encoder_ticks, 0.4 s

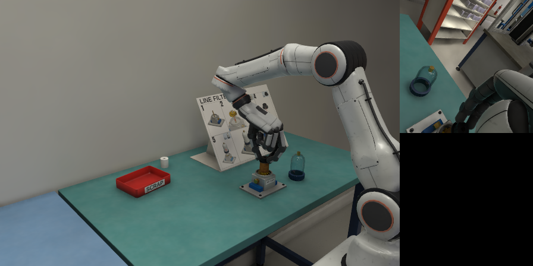R joints 4 24 86 -65 130 104, 523 -117 123, -2 0 -100, -90 -44 2, 18, tips 22 46 176, 34 83 178, 8 86 178, -14 58 85, -30 58 76. Torso joints 437. Base. Camera -217 821 614, 71 -62 -33, -66 -76 0
2092,2318,3029,1306,3529,3233,18,22,46,176,34,83,178,8,86,178,-14,58,85,-30,58,76,437,0,0,2048

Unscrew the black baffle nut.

2013,2129,3286,1293,3121,3070,3,24,69,169,32,71,174,8,74,172,-15,59,81,-30,59,73,437,0,0,2048
